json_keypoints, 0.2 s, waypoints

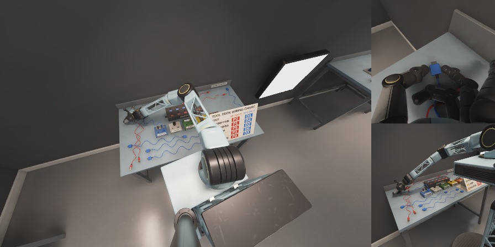R 874 427 871, 56 53 -64, 68 -74 -1, 27, tips 0 -20 171, 30 126 155, 0 31 179, -30 -25 119. Camera 3 176 1878, 49 -21 -85, -40 -92 0
{"arm": {"points": [806.5, 363.9, 947.8, 857.8, 444.3, 871.2, 889.7, 409.6, 870.7], "thumb": [0.0, -19.7, 170.7], "index": [30.3, 126.3, 154.9], "middle": [0.0, 30.7, 179.3], "ring": [-30.3, -25.3, 118.9]}}

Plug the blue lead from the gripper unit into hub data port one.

{"arm": {"points": [806.7, 363.9, 947.4, 850.9, 451.9, 870.9, 896.7, 402.2, 870.0], "thumb": [0.0, -41.0, 175.6], "middle": [0.0, 30.7, 177.3], "ring": [-30.3, -25.4, 119.5]}}
